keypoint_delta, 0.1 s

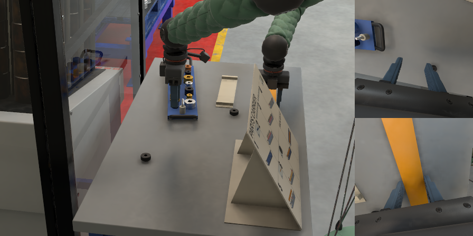R 328 925 1827, 0 100 0, 99 0 -15, 44. L 0 783 1578, 0 100 0, -12 0 -99, 50. Base. Camera 939, 0 47 88, 100 -1 0

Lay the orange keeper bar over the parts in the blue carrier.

R500501500513499497486500501 L494496466490499503511499499 B500500500
